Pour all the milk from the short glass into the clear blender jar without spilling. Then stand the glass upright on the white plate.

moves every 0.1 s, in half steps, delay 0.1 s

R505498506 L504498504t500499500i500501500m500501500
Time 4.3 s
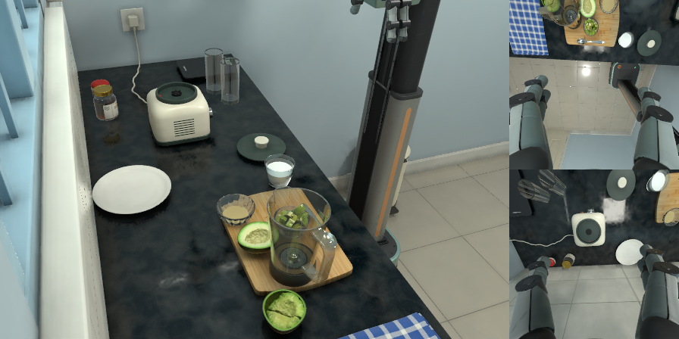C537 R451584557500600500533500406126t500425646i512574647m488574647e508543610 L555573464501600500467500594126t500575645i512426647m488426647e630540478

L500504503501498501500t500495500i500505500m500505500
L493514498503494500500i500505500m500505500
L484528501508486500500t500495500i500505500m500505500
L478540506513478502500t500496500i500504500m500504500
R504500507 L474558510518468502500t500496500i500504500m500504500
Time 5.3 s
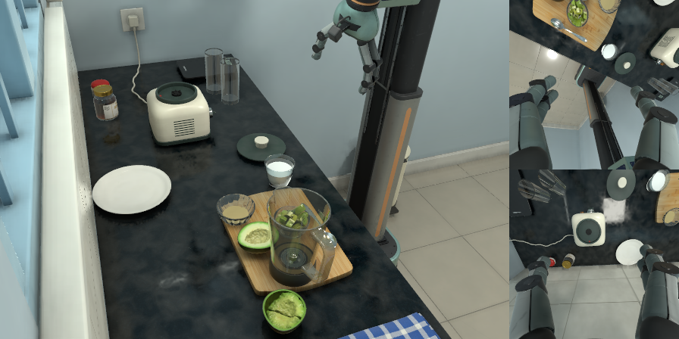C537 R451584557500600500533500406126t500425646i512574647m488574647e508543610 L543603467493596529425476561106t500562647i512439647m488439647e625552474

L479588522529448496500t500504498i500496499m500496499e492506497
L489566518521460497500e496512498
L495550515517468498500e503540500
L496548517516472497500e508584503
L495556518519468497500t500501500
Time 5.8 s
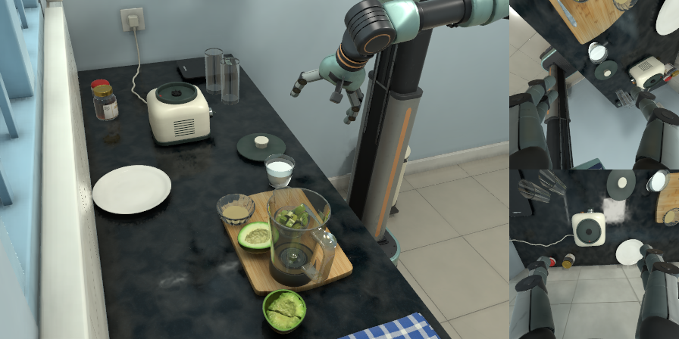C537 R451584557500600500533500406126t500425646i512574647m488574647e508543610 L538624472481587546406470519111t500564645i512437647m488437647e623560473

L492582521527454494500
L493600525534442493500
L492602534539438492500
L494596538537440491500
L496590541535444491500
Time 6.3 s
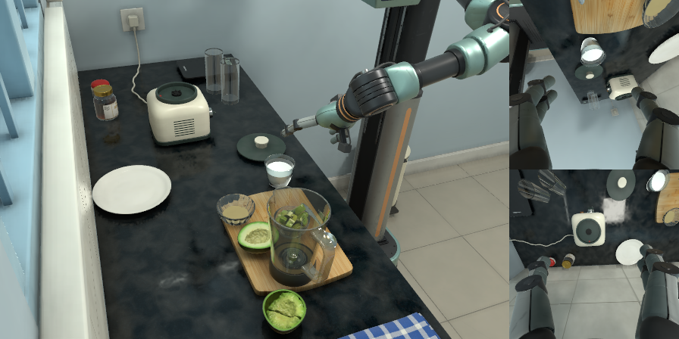C537 R451584556500600500533500406126t500425646i512574647m488574647e508543610 L534649478461573557409479464112t500565645i512436646m488436646e627581477

L500576533530452492500
L501560526526460493500
L502546520520468495500
L502528514513480496500
L501516510506490497500
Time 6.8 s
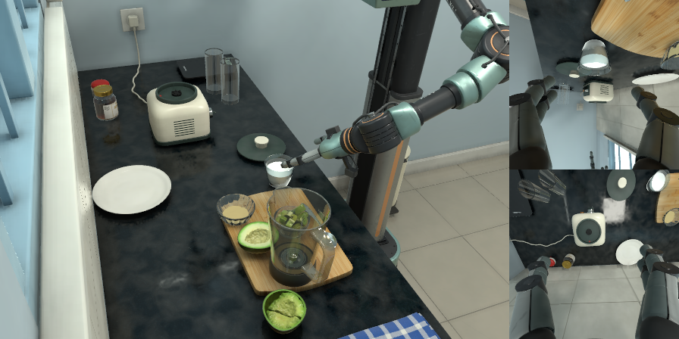C537 R451584557500600500533500406126t500425646i512574647m488574647e508543610 L533666485443561555430499429112t500565645i512436646m488436646e632598486

L503506506501496499500
hold
L503496503
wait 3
L503494506
hold
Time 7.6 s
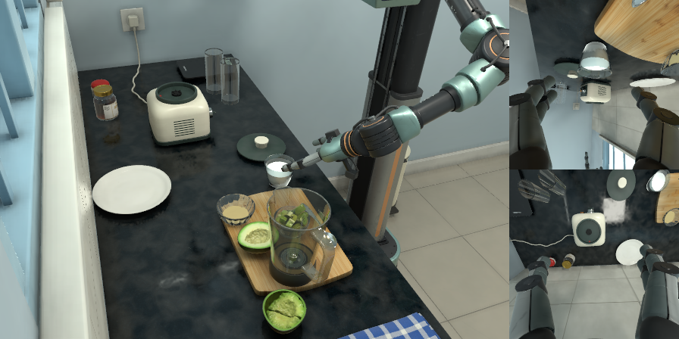C537 R451584557500600500533500406126t500425646i512574647m488574647e508543610 L533668485443561555432501427112t500565645i512436646m488436646e633600487

hold
Lt500499500i500501500m500501500
L497504505t500496501i500503501m500503501
L491514511t500491501i500507501m500507501
L482528522t500497501i500502501m500502501
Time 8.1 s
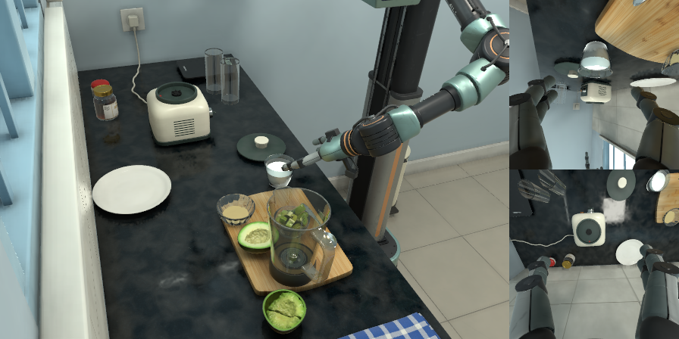C537 R451584557500600500533500406126t500425646i512574647m488574647e508543610 L533668486443561554432501427110t500564646i512437647m488437647e633601487

L474538528t500493501i500506501m500506501
L470542532t500502500i500500499m500500499
L470542532t500496500i500504500m500504500
L473540530t500505499i500496499m500496499
L476536527t500504499
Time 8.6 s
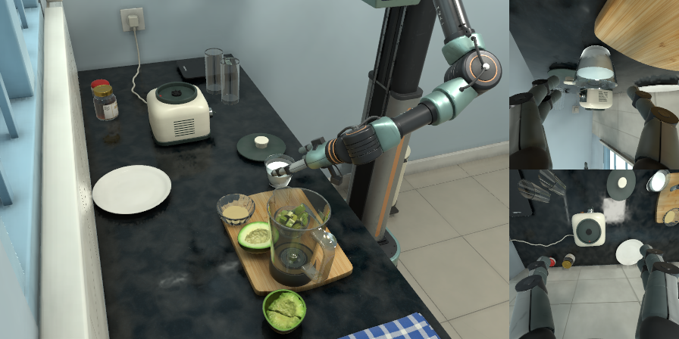C537 R451584557500600500533500406126t500425646i512574647m488574647e508543610 L526679493442561555432501427099t500558647i512443647m488443647e626617497

L482528522
L486522518
L491514511
L494508508
L498504504
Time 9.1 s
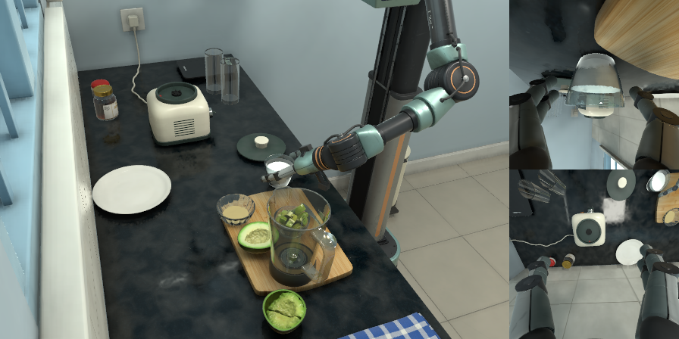C537 R451584557500600500533500406126t500425646i512574647m488574647e508543610 L521687498442561555432501427106t500562646i512439647m488439647e620625504

hold
hold
Lt500495500i500504500m500504500
Lt500487500i500512500m500512500
Li500512500m500512500
Li500512500m500512500
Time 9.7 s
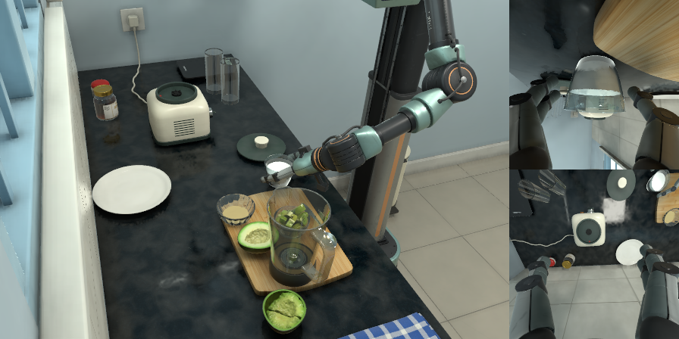C537 R451584557500600500533500406126t500425646i512574647m488574647e508543610 L520688498443561555432501427102t500559646i512441647m488441647e619625505

Lt500496500i500512500m500512500
Lt500497500i500512500m500512500
Lt500495500i500512500m500512500
Lt500492500i500511500m500507500
Lt500491500i500505500m500498500
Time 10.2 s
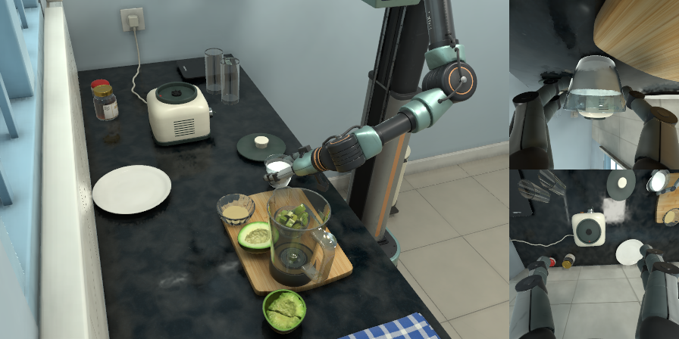C537 R451584557500600500533500406126t500425646i512574647m488574647e508543610 L520688498443561555432501427069t500547646i512462647m488460647e619625505

Lt500499500i500502500m500503500
Lt500491499i500508498m500510498
Lt500484498i500515497m500517497
L501496504t500481498i500516497m500517497
L503488503t500479497i500517497m500518497
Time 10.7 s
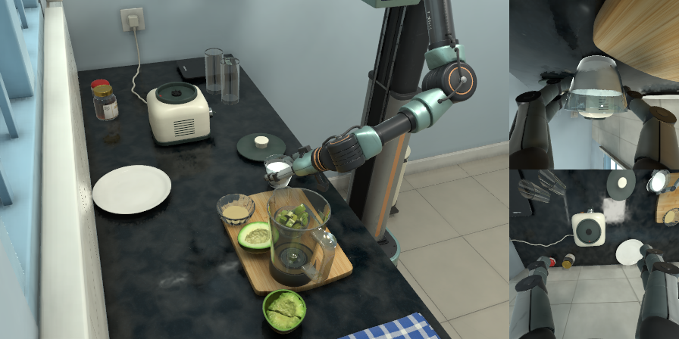C537 R451584557500600500533500406126t500425646i512574647m488574647e508543610 L520688498443561555432501427065t500545646i512465646m488462646e619625505

L501476501i500517497m500518497
L501462501499500501500
L503452503
L503460503
L501472501
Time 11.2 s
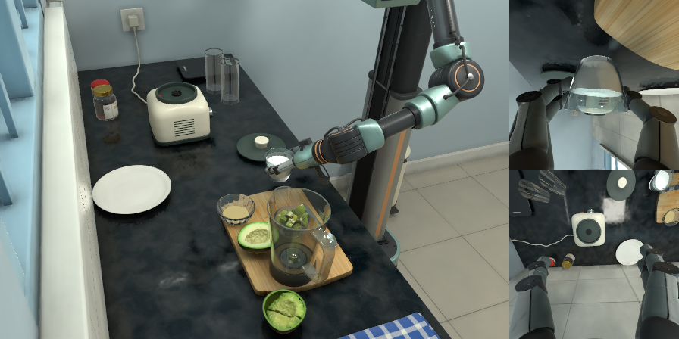C537 R451584557500600500533500406126t500425646i512574647m488574647e508543610 L520681498442561554432500427064t500545645i512465646m488463646e623622502

L501486501
hold
hold
L499492499500496500500
L495486494500492500500
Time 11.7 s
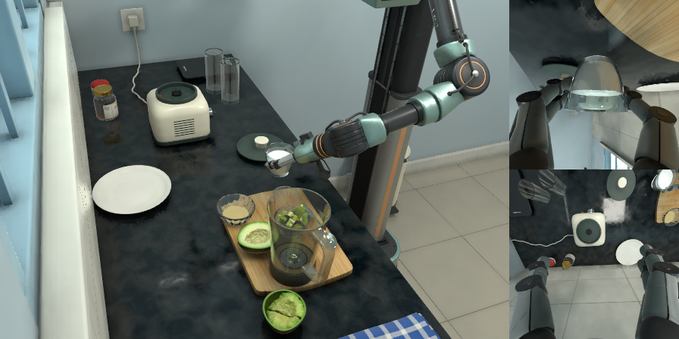C537 R451584557500600500533500406126t500425646i512574647m488574647e508543610 L520678498442561554432500427064t500545645i512465646m488463646e624620500

L489478488500486500500
L482470483500478500500
L474462475500468500500
L468454467500462500500
L464446457500456500500
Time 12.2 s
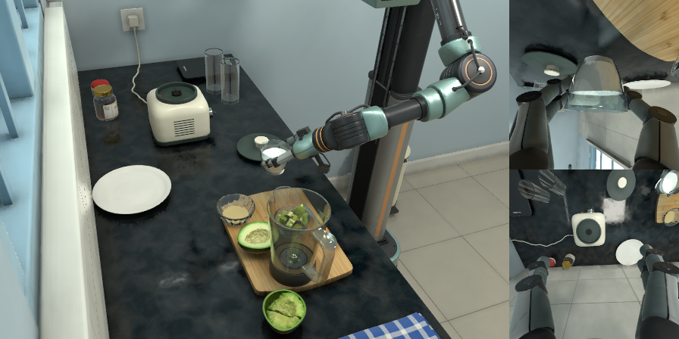C537 R451584557500600500533500406126t500425646i512574647m488574647e508543610 L516672493434561544446501416064t500545645i512465646m488463646e626617497

L466442450499452501500
L470438446499452501500
L478436445500452500500
L483434445500452500500
L489434446501452501500
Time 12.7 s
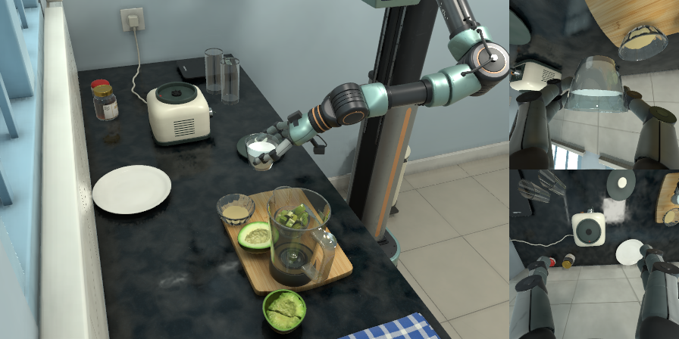C537 R451584557500600500533500406126t500425646i512574647m488574647e508543610 L506657477422562511486500401064t500545645i512465646m488463646e629608490

L493434447501454501500
L499434448500454500500
L504438448500452500500
L509442447501450501500
L517450444503450500500
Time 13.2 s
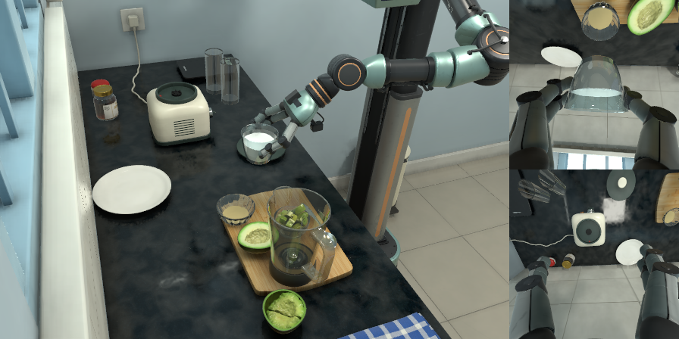C537 R451584557500600500533500406126t500425646i512574647m488574647e508543610 L505640461425562477529501404064t500544645i512465646m488463646e627597483

L524462443504450499500
L533474444507452499500
L540486446511454498500
L541494450511456498500
L539500454511460498500
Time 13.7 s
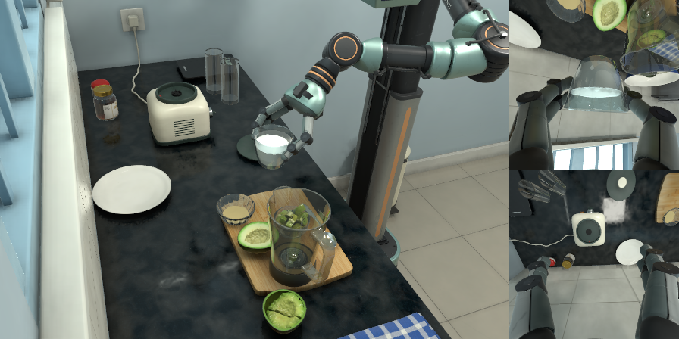C537 R451584557500600500533500406126t500425646i512574647m488574647e508543610 L511632444442565450569505427064t500544645i512465646m488463646e624595481

L534504466510468499500
L531506472510474499500
L524504481507482499500
L516500491503488500500
L510498499
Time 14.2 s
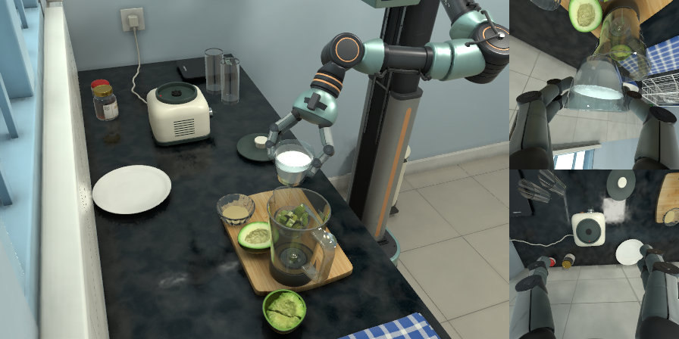C537 R451584556500600500533500406126t500425646i512574647m488574647e508543610 L520634434459571443586510450064t500544645i512465646m488463646e622595481

L505496503500498500500
hold
hold
hold
hold
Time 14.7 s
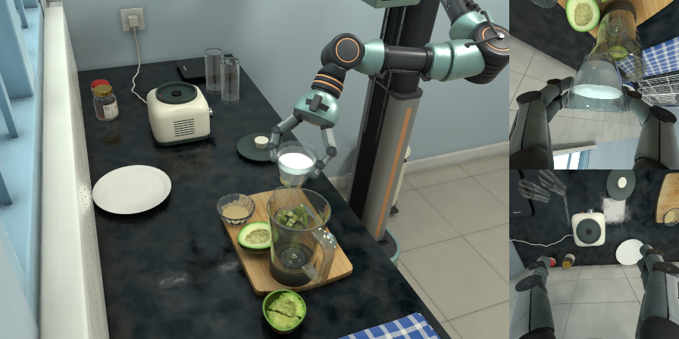C537 R451584557500600500533500406126t500425646i512574647m488574647e508543610 L521635433460571442588511453064t500544645i512465646m488463646e622595481

hold
hold
hold
hold
hold
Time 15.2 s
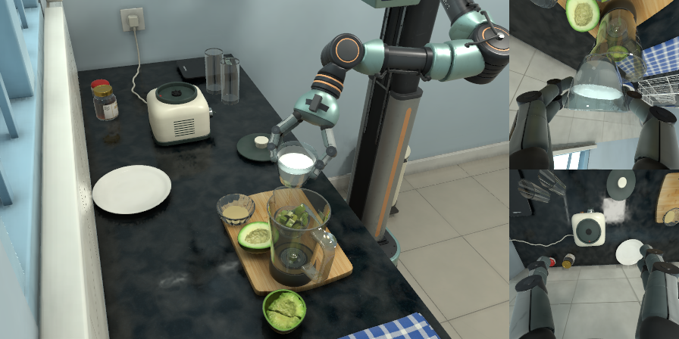C537 R451584557500600500533500406126t500425646i512574647m488574647e508543610 L521635433460571442588511453064t500544645i512465646m488463646e622595481

hold
hold
hold
hold
L503494503501500501500
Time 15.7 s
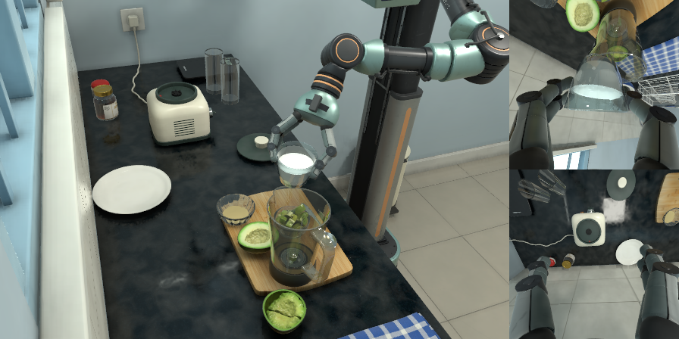C537 R451584557500600500533500406126t500425646i512574647m488574647e508543610 L521635433460571442588511453064t500544645i512465646m488463646e622595481

L503492503507498502500
L501490504515496502500
L500488506522494504500
L498486504525492504500
L498488504528488504500
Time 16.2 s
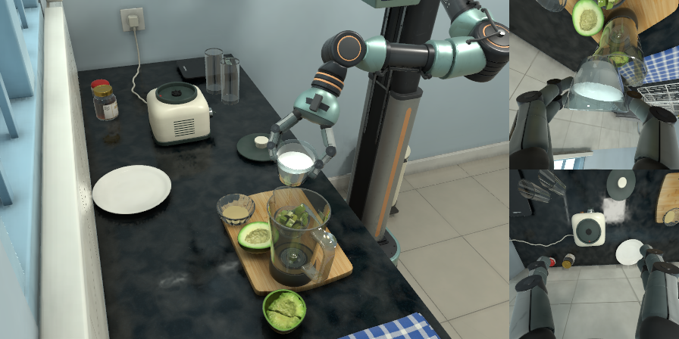C537 R451584557500600500533500406126t500425646i512574647m488574647e508543610 L520634434460576449589517457064t500544645i512465646m488463646e621593480

L498490504529488506500
L499490501531488507500
L499490499531488507500
L499494499526490509500
L500496497525490510500
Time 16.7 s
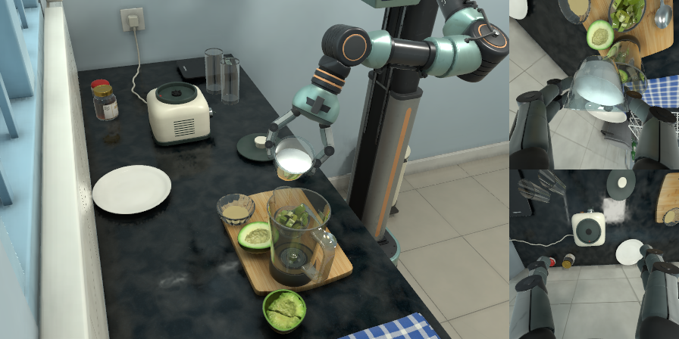C537 R451584557500600500533500406126t500425646i512574647m488574647e508543610 L519632434461586468591532474064t500544645i512465646m488463646e616594479

L500496497525490510500
L502496496526490509500
L502498496524490508500
L499498496521492508500
L500498494519492510500
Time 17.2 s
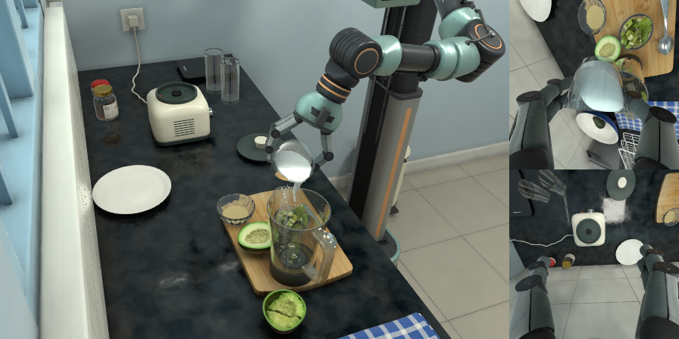C537 R451584556500600500533500406126t500425646i512574647m488574647e508543610 L518633432455588486589544493064t500544645i512465646m488463646e613593478

L502498496519490510500
L504498496519490510500
L504500496518492508500
L503500495518492508500
L500500497518492508500
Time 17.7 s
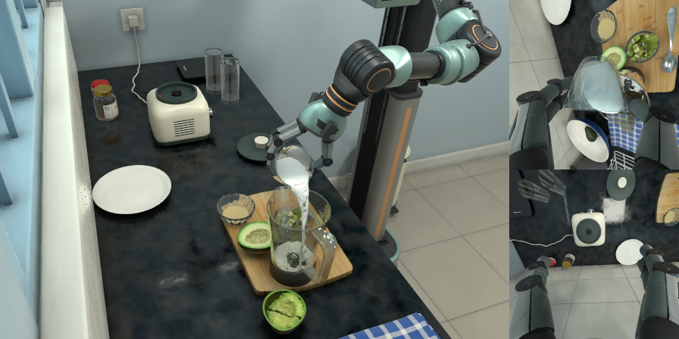C537 R451584557500600500533500406126t500425646i512574647m488574647e508543610 L517634430449586498585551509063t500544645i512465646m488463646e611593478

L501502499516492509500
L504500499515492511500
L507498496514492509500
L507500496515494508500
L503500497516494509500
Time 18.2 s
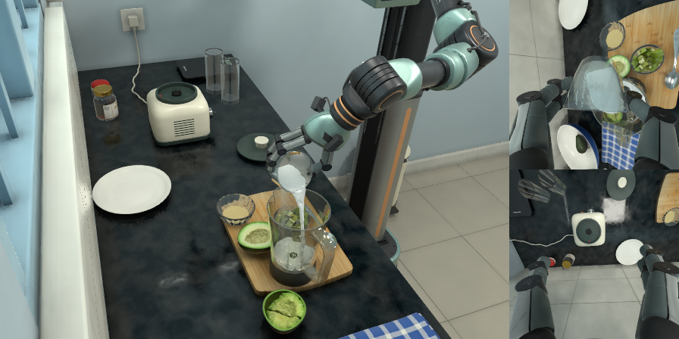C537 R451584556500600500533500406126t500425646i512574647m488574647e508543610 L517635428441581508579556524063t500544645i512465646m488463646e610594478

L503498497515492511500
L504498496515492511500
L507498496515492511500
L507496496516490512500
L507496493516490512500
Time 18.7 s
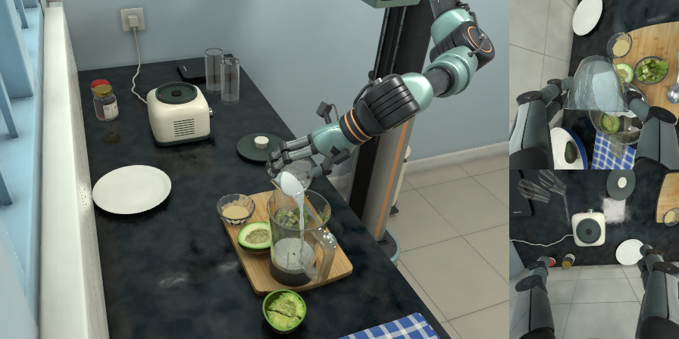C537 R451584556500600500533500406126t500425646i512574647m488574647e508543610 L517635426433573515572558538063t500544645i512465646m488463646e609594478

L507494493516492512500
L507492496516492512500
L507494496516490512500
L509494495515490514500
L509494498515492514500
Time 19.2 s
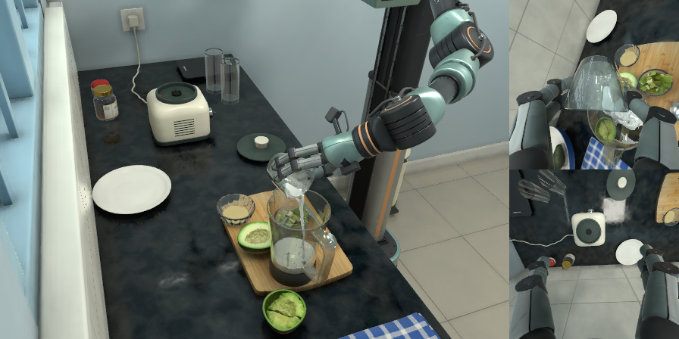C537 R451584556500600500533500406126t500425646i512574647m488574647e508543610 L518634424425563520562559552063t500544645i512465646m488463646e608594478

L510496496513492512500
L509496498512492511500
L509496498511492509500
L506496500505496506500
L503496503503498503500
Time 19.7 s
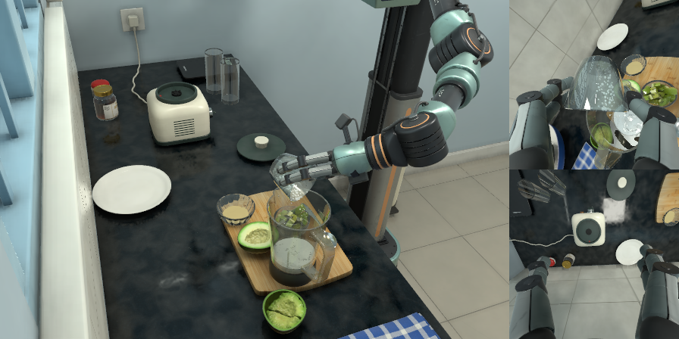C537 R451584556500600500533500406126t500425646i512574647m488574647e508543610 L520634421416550521550557565063t500544645i512465646m488463646e608595478

hold
L503494506
hold
hold
hold
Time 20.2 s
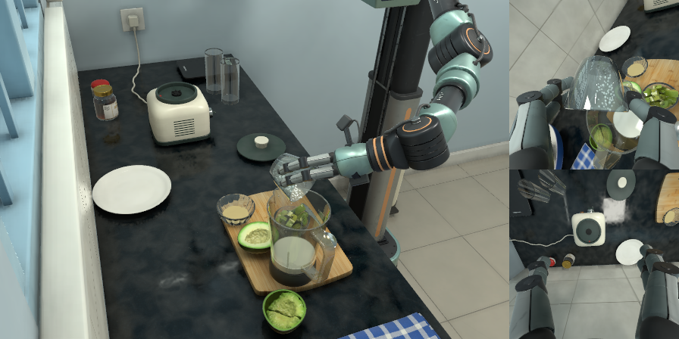C537 R451584557500600500533500406126t500425646i512574647m488574647e508543610 L520634421415549521549557566063t500544645i512465646m488463646e608595478

hold
L504496507
hold
hold
hold
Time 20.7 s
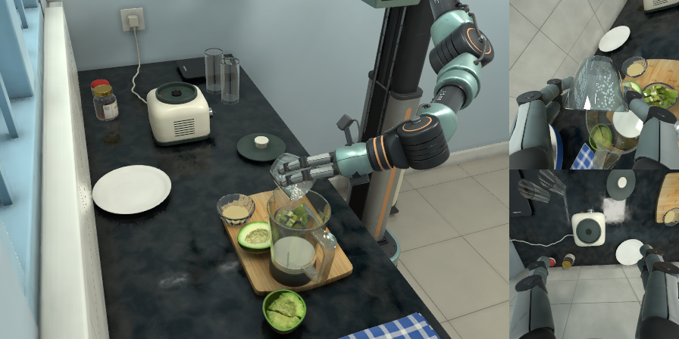C537 R451584557500600500533500406126t500425646i512574647m488574647e508543610 L520634422415549521549557566063t500544645i512465646m488463646e609595478

hold
hold
hold
hold
hold
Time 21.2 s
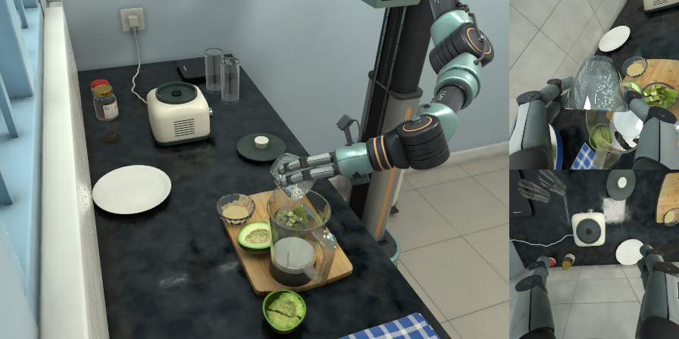C537 R451584557500600500533500406126t500425646i512574647m488574647e508543610 L520634421415549521549557566063t500544645i512465646m488463646e609595478

hold
hold
hold
hold
hold
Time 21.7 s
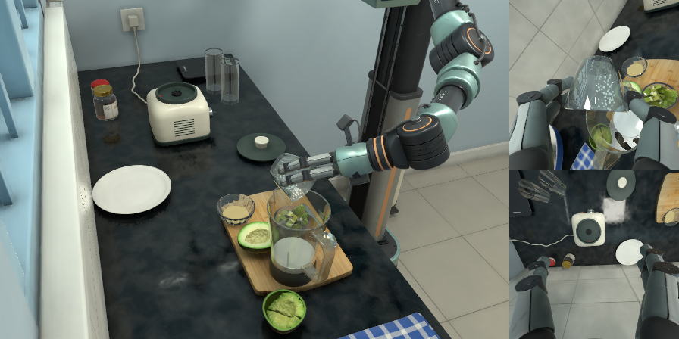C537 R451584557500600500533500406126t500425646i512574647m488574647e508543610 L520634421415549521549557566063t500544645i512465646m488463646e609595478

hold
hold
hold
hold
hold
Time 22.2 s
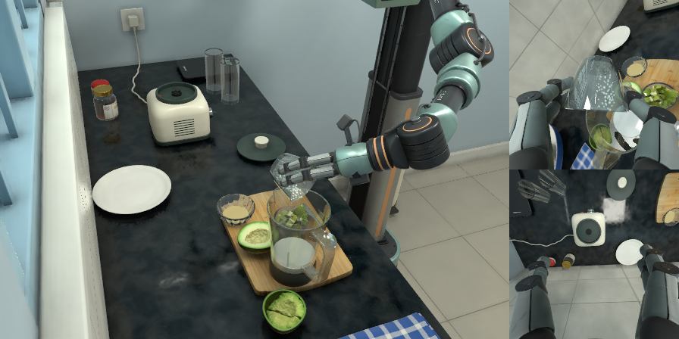C537 R451584557500600500533500406126t500425646i512574647m488574647e508543610 L520634421415549521549557566063t500544645i512465646m488463646e609595478

hold
hold
hold
hold
hold
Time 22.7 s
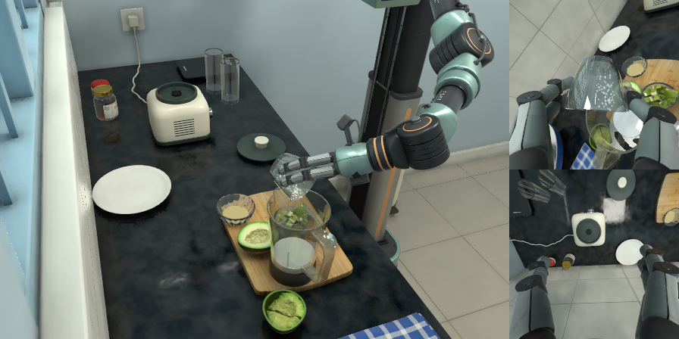C537 R451584557500600500533500406126t500425646i512574647m488574647e508543610 L520634421415549521549557566063t500544645i512465646m488463646e609595478

hold
hold
hold
hold
hold
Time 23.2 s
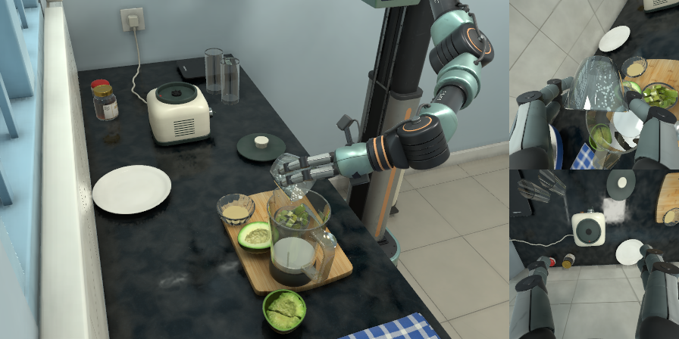C537 R451584557500600500533500406126t500425646i512574647m488574647e508543610 L520634421415549521549557566063t500544645i512465646m488463646e609595478

hold
hold
hold
hold
hold
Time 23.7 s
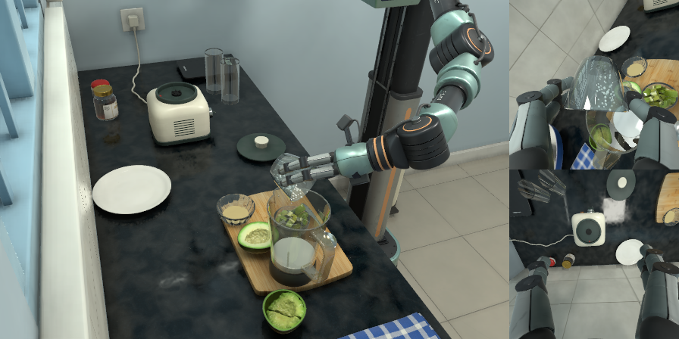C537 R451584557500600500533500406126t500425646i512574647m488574647e508543610 L520634421415549521549557566063t500544645i512465646m488463646e609595478

hold
hold
hold
hold
hold
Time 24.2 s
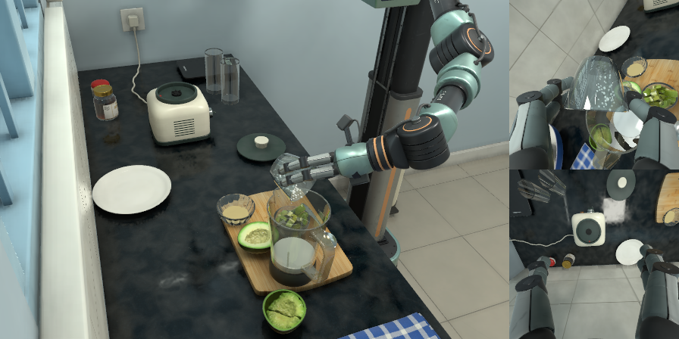C537 R451584557500600500533500406126t500425646i512574647m488574647e508543610 L520634421415549521549557566063t500544645i512465646m488463646e609595478

hold
hold
L501496507497500500500
L499498511495504497500
L498498513489508491500
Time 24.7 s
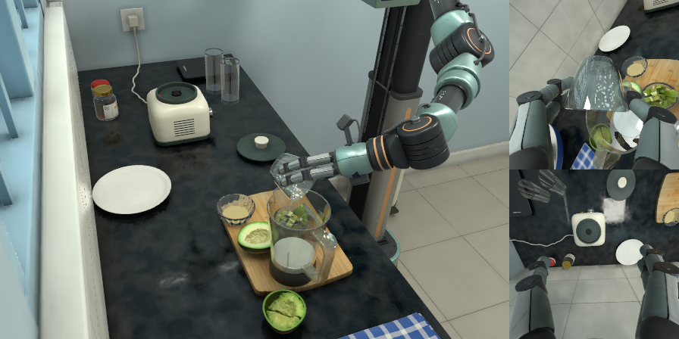C537 R451584557500600500533500406126t500425646i512574647m488574647e508543610 L520634422415549520549557566063t500544645i512465646m488463646e609595479

L493498517482510486500
L492500521476512482500
L493500522472514477500
L495496521467516476500
L495494521466518477500
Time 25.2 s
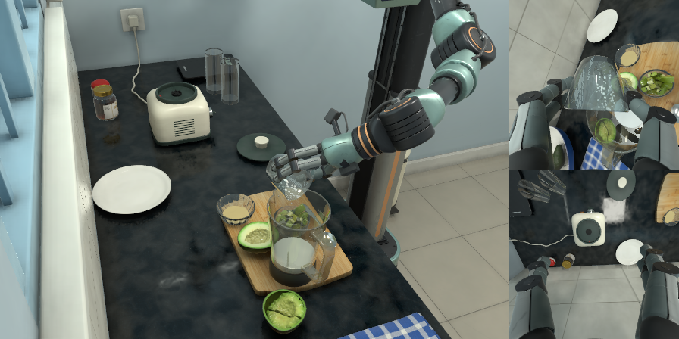C537 R451584557500600500533500406126t500425646i512574647m488574647e508543610 L518636425426564518563560549063t500544645i512465646m488463646e609595478

L496492522466518477500
L494488524466516480500
L489484523466518483500
L480482526465522488500
L464476529465526494500
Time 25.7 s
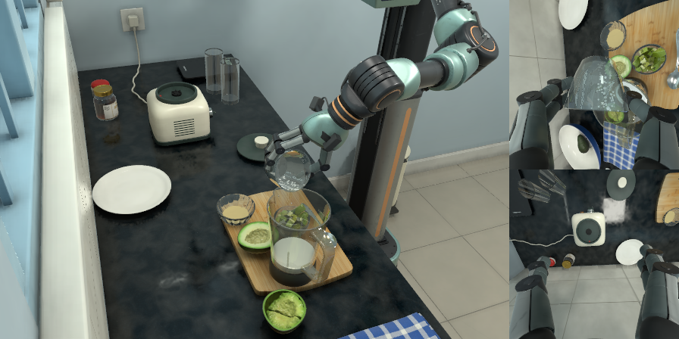C537 R451584557500600500533500406126t500425646i512574647m488574647e508543610 L516635430443582505581556518063t500544645i512465646m488463646e610594478

L450474531466530498500
L430472536467534505500
L417474539465536509500
L410478546465538509500
L408484553467538511500
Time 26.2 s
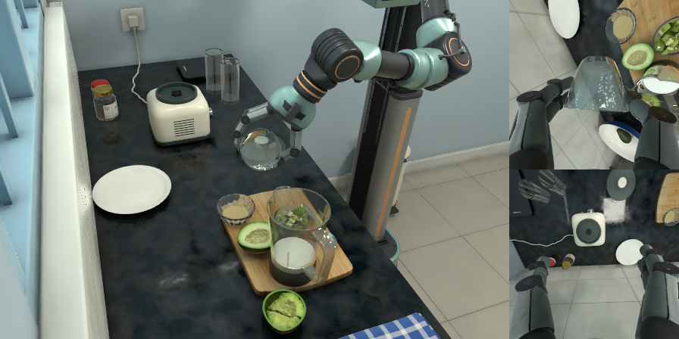C537 R451584557500600500533500406126t500425646i512574647m488574647e508543610 L500629437442581494579555475063t500544645i512465646m488463646e598602482

L405492556467538511500
L405498556464536511500
L405500558464536508500
L402500561464538508500
L402498564467538508500
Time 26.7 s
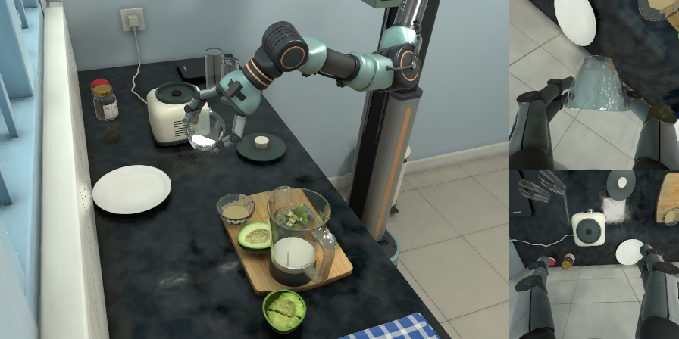C537 R451584556500600500533500406126t500425646i512574647m488574647e508543610 L475628450433574492561548436063t500544645i512465646m488463646e577611494

L403496565467538508500
L403494568467538508500
L408494569468536510500
L411494572468536510500
L420492569470534508500
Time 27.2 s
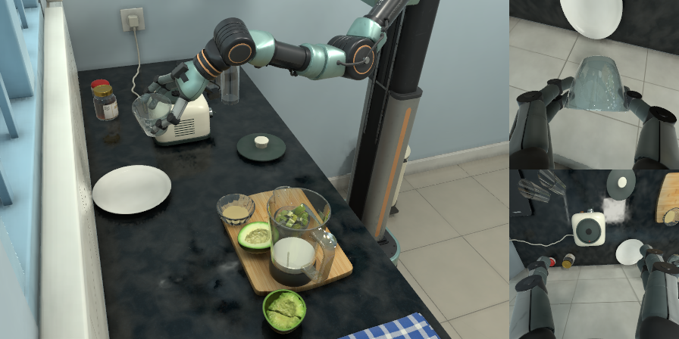C537 R451584556500600500533500406126t500425646i512574647m488574647e509543610 L444628469425566496525524406063t500544645i512466646m488463646e556609509

L431490564474528507500
L448492552478522506500
L468496536486514505500
L483496523491510502500
L495496512
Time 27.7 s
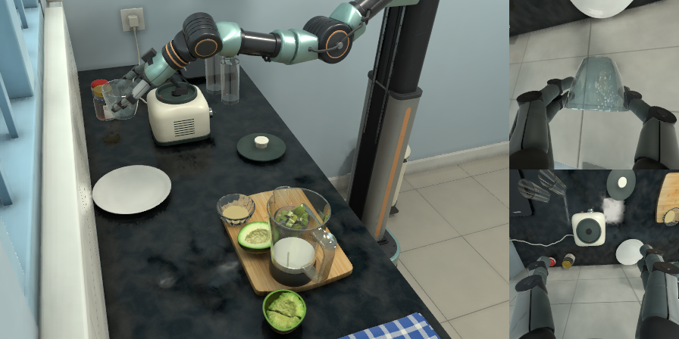C537 R451584557500600500533500406126t500425646i512574647m488574647e509543610 L427627483421561501501503400063t500544645i512466646m488463646e545603517

hold
hold
hold
hold
hold
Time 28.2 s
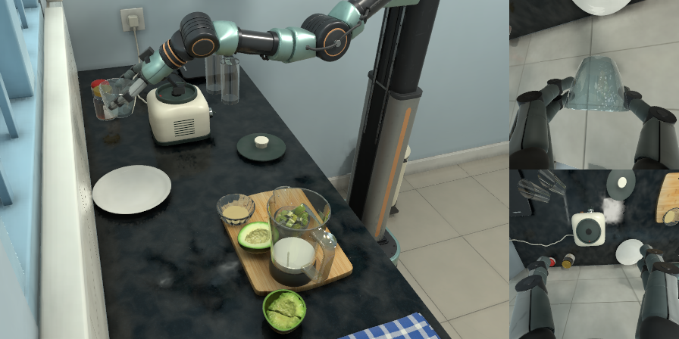C537 R451584556500600500533500406126t500425646i512574647m488574647e509543610 L426627485421561502498501400063t500544645i512466646m488463646e544602518

L504496502
hold
L504496502
hold
hold
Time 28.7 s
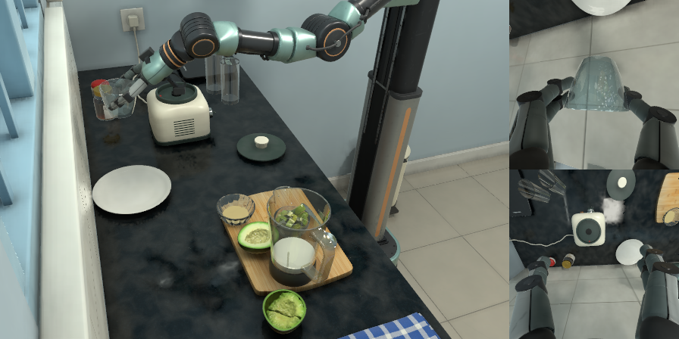C537 R451584556500600500533500406126t500425646i512574647m488574647e509543610 L426627484421561502498501400063t500544645i512466646m488463646e544602518

hold
hold
hold
R507502507 L503500503
R507512507e499514501 L503508503e494504500
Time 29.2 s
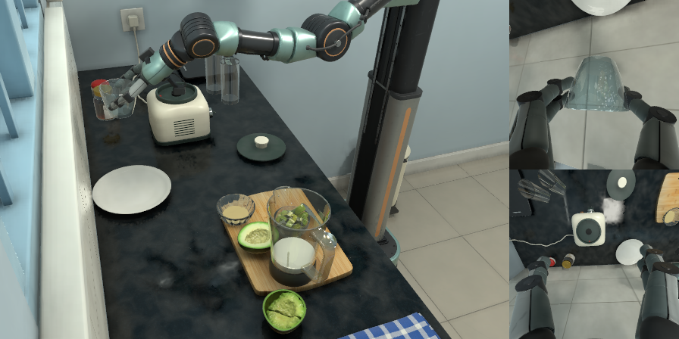C537 R451584556500600500533500406126t500425646i512574647m488574647e509543610 L426627484421561502498501400063t500544645i512466646m488463646e544602518

R507524507e499526501 L504518504e496518501
R507534507e499536501 L504530504e496528501
R507540507e499542501 L501538504e496532501
R508548509e499548501 L501546504e496536501
R508548509e499548501 L503544503e496538501
